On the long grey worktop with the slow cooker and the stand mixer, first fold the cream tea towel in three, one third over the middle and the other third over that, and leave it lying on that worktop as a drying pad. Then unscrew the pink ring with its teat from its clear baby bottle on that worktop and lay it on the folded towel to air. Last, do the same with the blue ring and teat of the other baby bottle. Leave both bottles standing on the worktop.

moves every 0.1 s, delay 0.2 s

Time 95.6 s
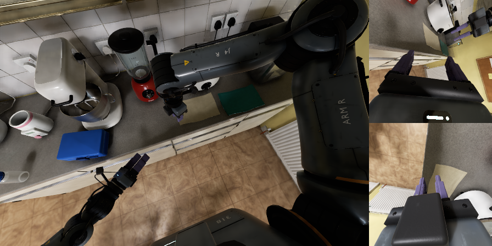C568 R494634311506600497451505587026e558539305 L458643267547525585573434479080e378595160

R499521520503551500500e497516504 L526522512520499531500
R498524524503551500500e497518504 L526525511518499532500e532548509
R497525526503551501500e496524505 L519519508513499523500e523532508
R497525527503551501500e496526504 L508508504506499511500
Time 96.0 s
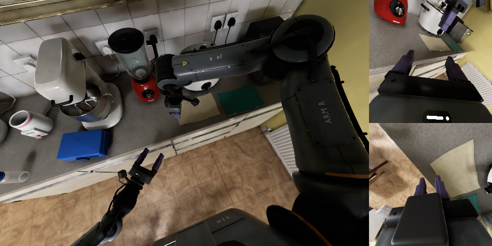C568 R493644320504600497527502596026e557547307 L469651273537516591592482466080e391619163

R497524527503550501500
R497523527503548502500
R498516520502534502500 L500500499500501500500
R500507509501516501500
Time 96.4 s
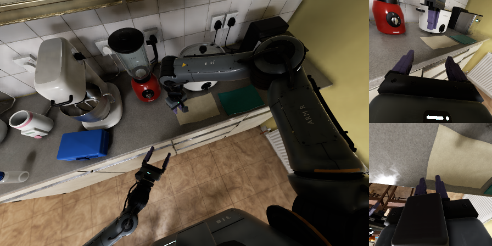C568 R492655332501600499587499549026e555560308 L473655274534514593594500466080e394622164

hold
R500500500
hold
hold
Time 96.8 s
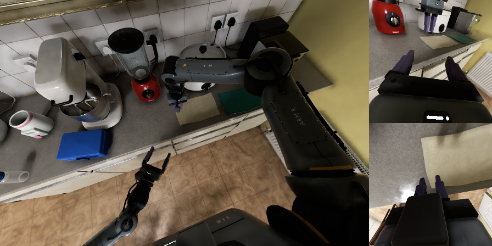C568 R492658336500600500596500528026e555562308 L473655274534514593594500465080e394622164

R500515500
R500531501
R500536499
R500530500e492515499
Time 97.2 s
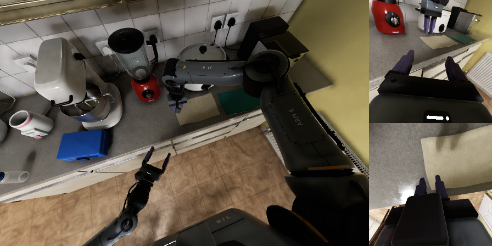C568 R492665336500600500596500528026e554566308 L473655274534514593594500465080e394622164

R501522501500499500500 L500500501
R500514500
R500507500
hold
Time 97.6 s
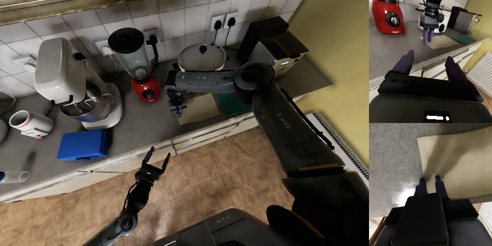C568 R492675336500600500596500529026e551572307 L473655274534514593594500465080e394622164

hold
R501503499500500500491
R501502499500500500490
R502502499500500500490
R502502500500500500490
R502502500500500499492
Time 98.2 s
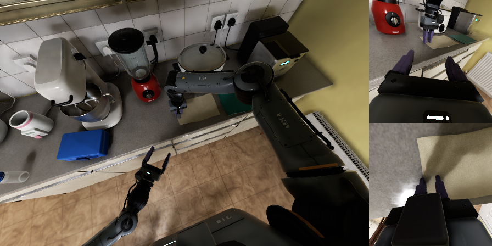C568 R492675336500600500596500529017e552572307 L473655274534514593594500465080e394622164

R502502500500501499492
R503502499500501500492
R503502499500500500500
R502502500
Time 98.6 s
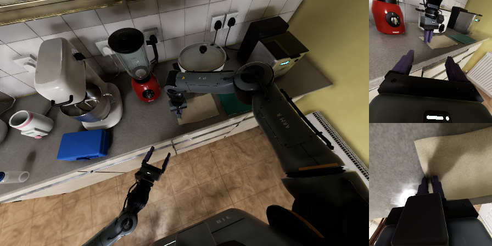C568 R492675336500600500596500528015e552572308 L473655274534514593594500465080e394622164

R502502500500500500495
hold
R503502500
hold
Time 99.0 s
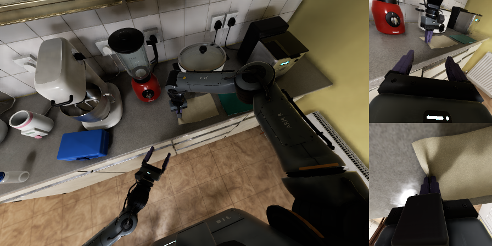C568 R493675336499600500596501529007e553572308 L473655274534514593594500465080e394622164

R502502499500500499500
R501502499
hold
hold
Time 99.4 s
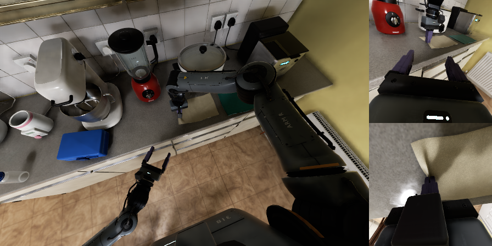C568 R493675336500600500596500529002e553571308 L473655274534514593594500465080e394622164

hold
R504494500
R509486502
R512482504
R515484505
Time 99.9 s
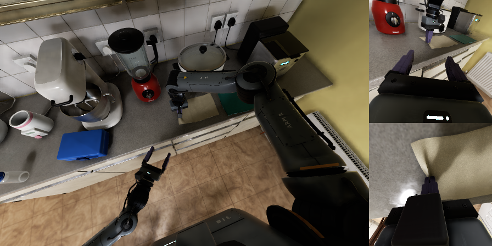C568 R494673337500600500596500529002e555570308 L473655274534514593594500465080e394622164

R519488505
R522492506
R525496508e520493501
R525500508e519495502
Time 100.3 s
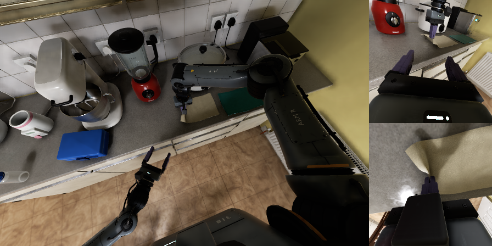C568 R502667339500600500596500529002e563566309 L473655274535514593594500465080e394622164

R525503507e519497501
R524505506e518500501
R523508507
R521511506
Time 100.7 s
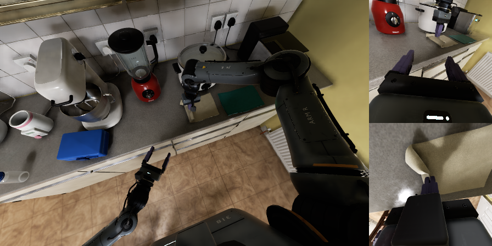C568 R513667342500600500596500529002e572564310 L473655274535514593594500465080e394622164

R513508503
R504503501
hold
hold
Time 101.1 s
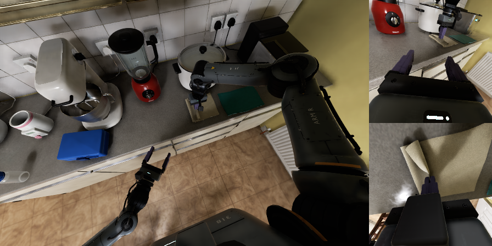C568 R520671344500600500596500529002e575566310 L473655274535514593594500465080e394622164

hold
R500499500500500500540
hold
hold
R500499500
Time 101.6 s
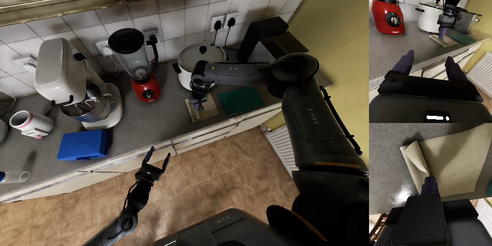C568 R520670344500600500596500529002e575566310 L473655274534514593594500465080e394622164

hold
R499499500
R500499500
R500496500
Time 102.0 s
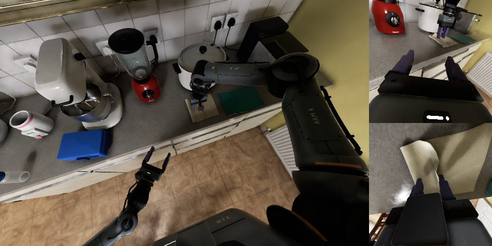C568 R520670344500600500596500529042e575566310 L473655274534514593594500465080e394622164

R504486501
R509476503500500500484
R520478507
R530486509
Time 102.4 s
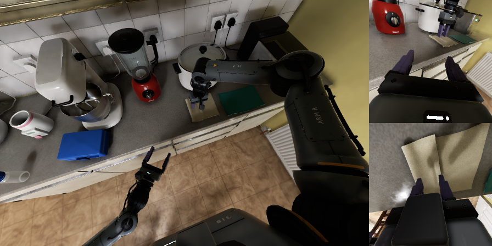C568 R522664345500600500596500529042e578563309 L473655274535514593594500465080e394622164

R538491511e526490495
R541493512
R541494512
R538495511
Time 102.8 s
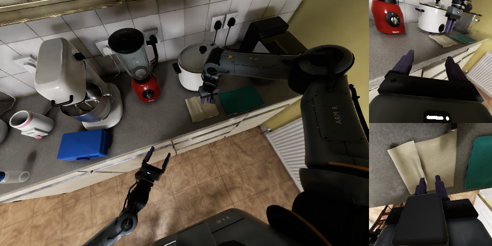C568 R538659350500600500596500529026e590559307 L473655274535514593594500465080e394622164

R524497507
R510499503
hold
hold
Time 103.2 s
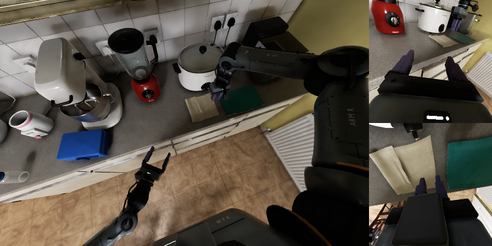C568 R549657353500600500596500529026e597558305 L473655274535514593594500465080e394622164

hold
R500516500
R500531500
R500535499e491514503
R500531500e492513503
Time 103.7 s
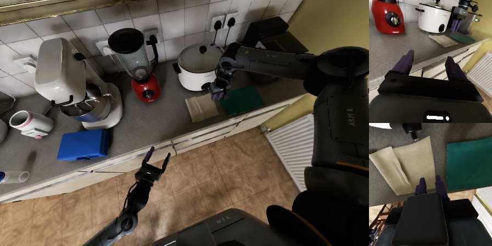C568 R549662353500600500596500529026e595562306 L473655274534514593594500465080e394622164

R501523501
R500515500
R500507500
hold
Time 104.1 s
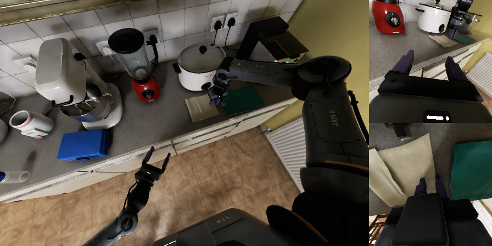C568 R549675353500600500596500529026e592567307 L473656274534514593594500465080e394622164

R500502499
hold
R500502499500500500492
hold
R499502499500500500490
hold
R498502499
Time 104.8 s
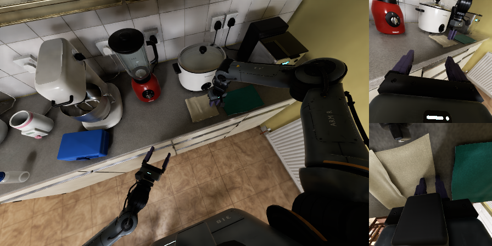C568 R549675353500600500596500529026e592567307 L473656274534514593594500465080e394622164

R499502498499500500492
R499502498499500500492
R499502498500500500495
hold
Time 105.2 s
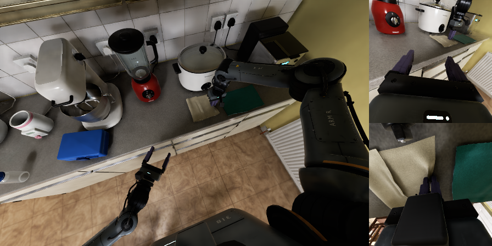C568 R548675353500600500596500529006e592567307 L473656274534514593594500465080e394622164

R499502498
hold
R498502498
hold
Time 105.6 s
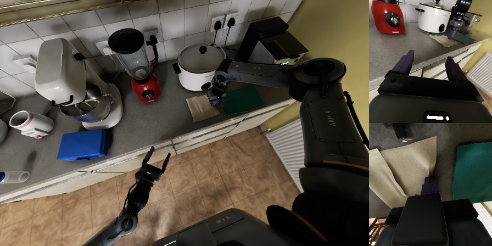C568 R548675353500600500596500529002e592567307 L473656274534514593594500465080e394622164

hold
hold
R495493497
R491484496
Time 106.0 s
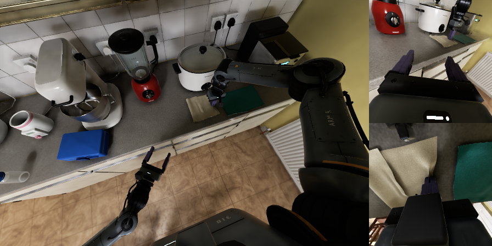C568 R548675353500600500596500529002e592567307 L473656274534514593594500465080e394622164

R487481496
R483482495
R478487494
R475491493e485495503
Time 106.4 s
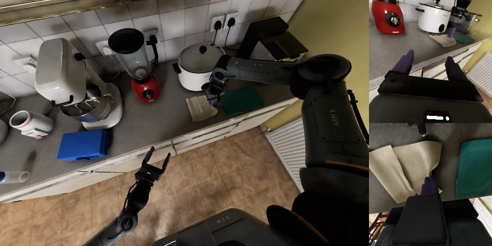C568 R542668351500600500596500529002e591564307 L473655274535514593594500465080e394622164

R473495492e482497503
R473498492e482499503
R473502491
R473503492
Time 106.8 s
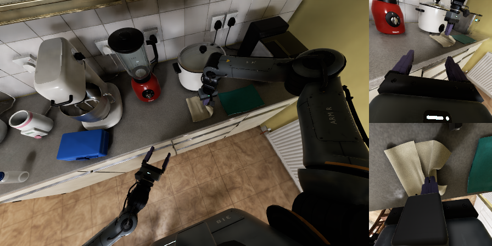C568 R530664347500600500596500529002e584562309 L473655274534514593594500465080e394622164

R474508492
R477511493
R487508496
R496503499
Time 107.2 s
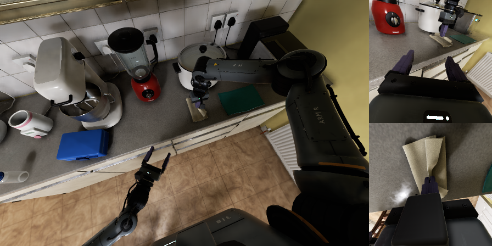C568 R519668344500600500596500529002e575565310 L473655274534514593594500465080e394622164

R500500501500500501500
R500500500
hold
hold
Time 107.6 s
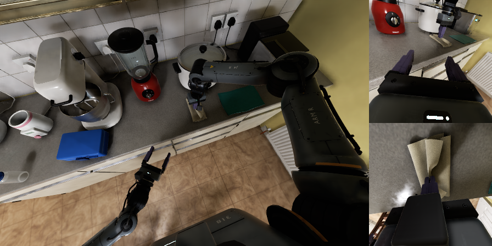C568 R518668344500600500596500529002e575566310 L473655274534514593594500465080e394622164

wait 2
R500499500500500500540
hold
R500499500
R500499500
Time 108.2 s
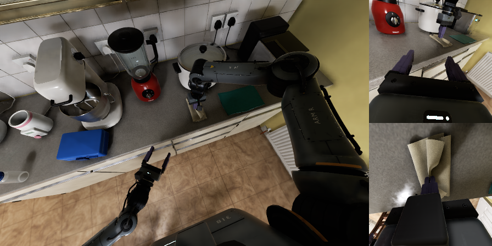C568 R518668344500600500596500529002e575565310 L473655274534514593594500465080e394622164

hold
R500499500
R500498500
R500496500
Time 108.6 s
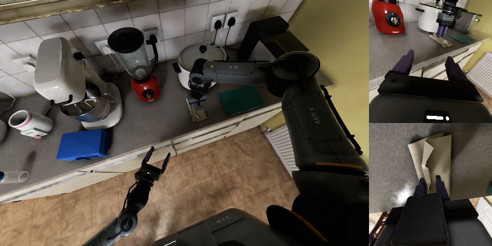C568 R518668344500600500596500529042e575565310 L473655274534514593594500465080e394622164

R499484498
R497471494500500500528e504481499
R496466485500497500500
R496467474500494499500
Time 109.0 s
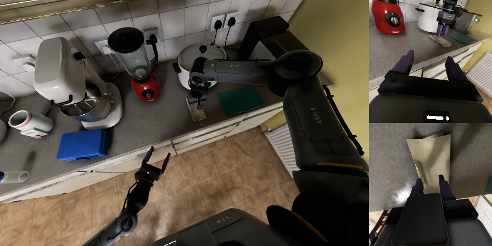C568 R518663343499600500596500529042e576561309 L473655274535514593594500465080e394622164

R496468467500493499500
R495468465500493500500e509480496
R496468464499493500500e507471494
R496468464499493500500e505470493
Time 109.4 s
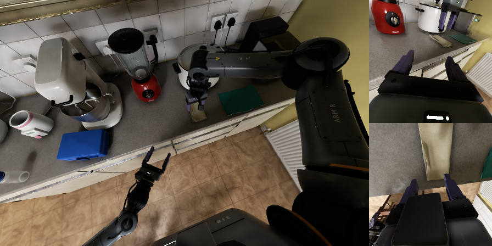C568 R516648331500600501593500537070e581552308 L473655274535514593594500465080e394622164

R496468464499493500500e503470492
R496471466499494500500e501471491
R498482479e499482494
hold
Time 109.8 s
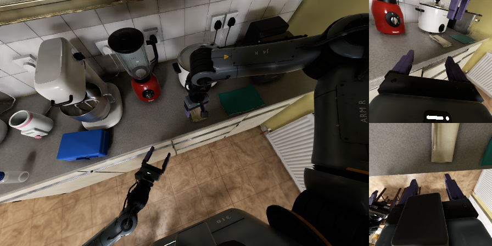C568 R514634315500600501589500546070e583539304 L473655274535514593594500465080e394622164

R499500499499499500500
R499500500
R500500500500500500500
hold
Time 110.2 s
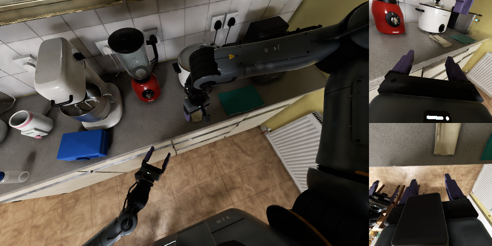C568 R514631312500600500587500549070e583537304 L473655274534514593594500465080e394622164

B500502500
B500506500
B500510500
B500515500
B500520500
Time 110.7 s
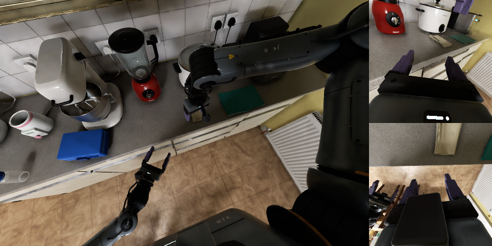C568 R514631312500600500588500548070e582537304 L473655274534514593594500465080e393622164

B500524500
B500528500
B501532500
B501536500
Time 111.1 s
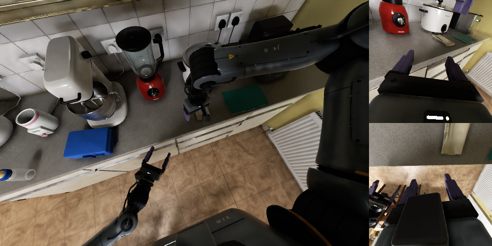C568 R514631312500600500588500548070e581537303 L473655274534514593594500465080e392622163

B500540500
B500543500
B500547500
B500550500
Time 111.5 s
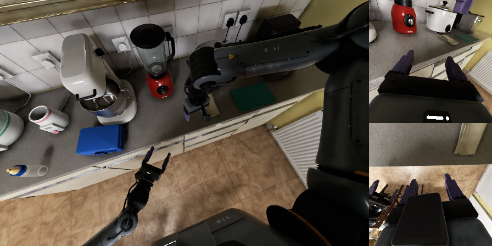C568 R514631312500600500588500548070e581537303 L473655274534514593594500465080e391622163

B500553500
B501556500
B501559500
B500562500
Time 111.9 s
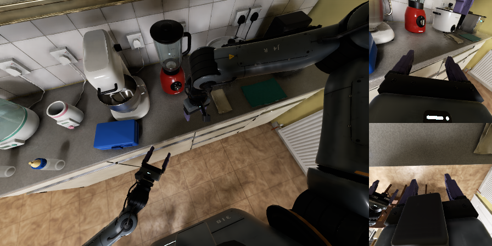C568 R514631312500600500588500548070e580537303 L473655274534514593594500465080e391622163

B500564500
B501566500
B501568501
B500569501
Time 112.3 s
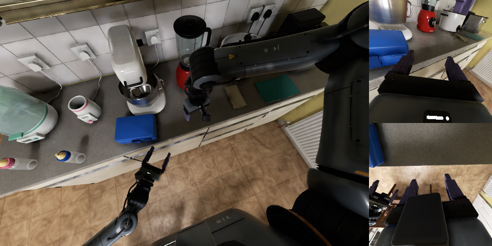C568 R514631312500600500588500548070e579537303 L473655274534514593594500465080e390622163

B500571500
B501572500
B501573500
B500573500
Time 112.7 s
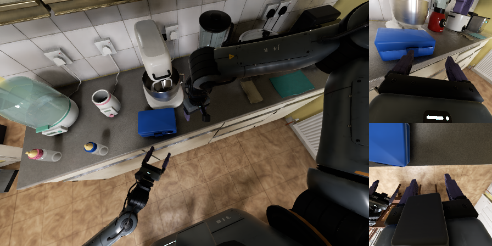C568 R514631312500600500588500548070e579537303 L473655274534514593594500465080e390622163

B500573500
B501574500
B501574500
B500573500
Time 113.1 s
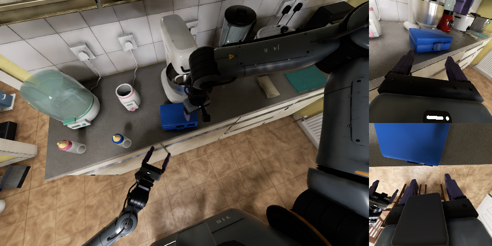C568 R514631312500600500588500548070e579537303 L473655274534514593594500465080e390622163

B500572500
B501571500
B501570500
B500569500
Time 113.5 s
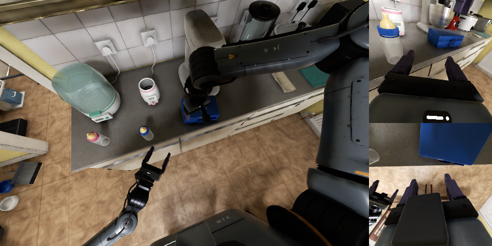C568 R514631312500600500588500548070e579537303 L473655274534514593594500465080e390622163

B500567500
B500564500
B501562500
B501559500
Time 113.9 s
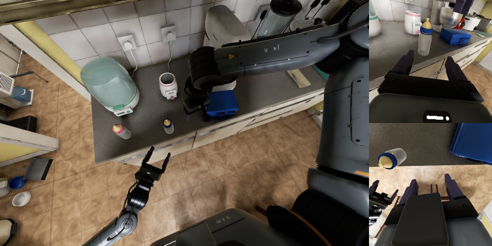C568 R514631312500600500588500548070e580537303 L473655274534514593594500465080e391622163

B500557500
B500554500
B500551500
B500547501
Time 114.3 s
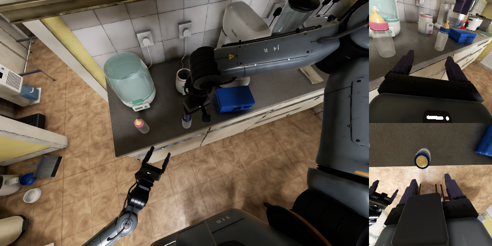C568 R514631312500600500588500548070e580537303 L473655274534514593594500465080e391622163

B500544501
B501540500
B501537499
B500533500
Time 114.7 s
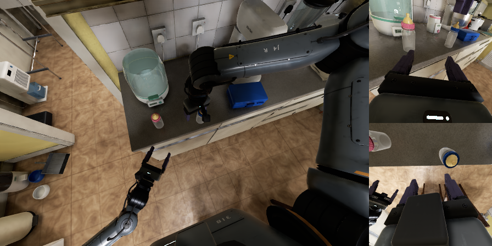C568 R514631312500600500588500548070e581537303 L473655274535514593594500465080e392622163

B500529500
B500525500
B500520500
B500516500
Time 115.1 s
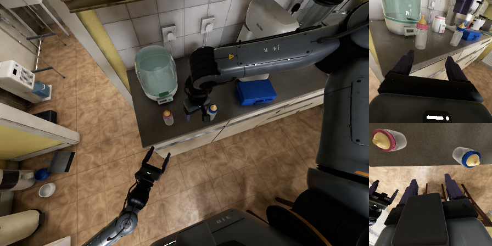C568 R514631312500600500588500548070e582537304 L473655274535514593594500465080e393622163

B500512500
B500507500
hold
hold
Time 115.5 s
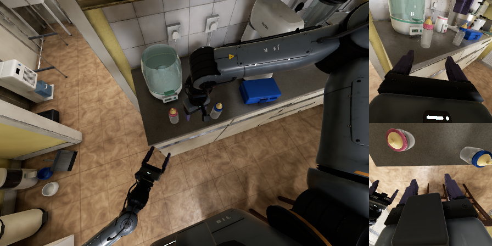C568 R514631312500600500588500548070e583537304 L473655274535514593594500465080e394622164

hold
hold
R482502508500502500500 L502501512
R465503517500503500500 L505502525
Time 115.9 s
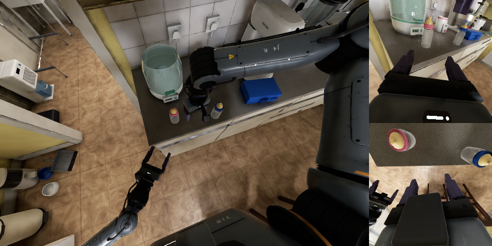C568 R514631312500600500588500548070e583537304 L473655274535514593594500465080e394622164

R459503521500503500500 L505502531
R460504520500504500500 L505503528
R460505518500504500500 L506503527
R463503517500503500500e460503496 L505503528
